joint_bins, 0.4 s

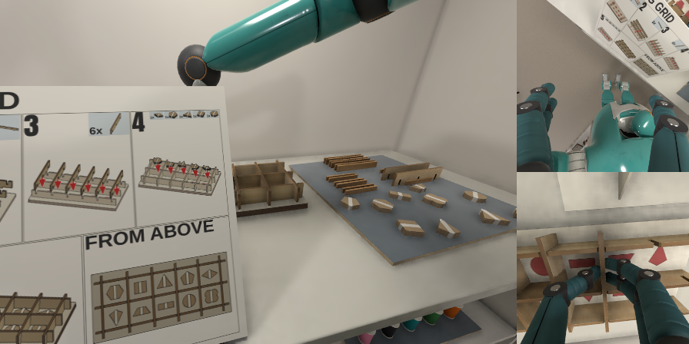R joints 91 65 -92 95 91 -64 -5, 511 -247 58, 6 3 -100, 57 82 6, 0, tips 0 -9 144, 12 8 145, -12 8 146. L joints 119 65 -52 107 -54 116 -8, 338 154 454, 0 0 -100, 0 -100 0, 126, tips 0 75 145, 12 -74 147, -12 -74 147. Torso joints 464. Base. Head -46 25. Camera 171 -66 264, 63 -65 -42, -72 -70 0

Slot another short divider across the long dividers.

129 126 123 125 131 132 125 0 128 128 128 128 128 128 128 128 128 128 128 128 128 128 128 128 255 128 128 128 128 128 128 128 128 128 128 128 128 128 128 128
